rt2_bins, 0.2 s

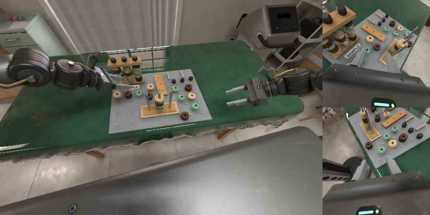R 357 -391 174, 33 69 -65, 90 -43 0, 54. L 538 59 200, 31 -70 -64, -92 -40 -1, 54. Camera 117 -16 600, 52 -13 -84, -24 -97 0

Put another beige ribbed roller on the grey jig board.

0 128 128 128 128 128 128 129 116 109 141 128 128 137 129
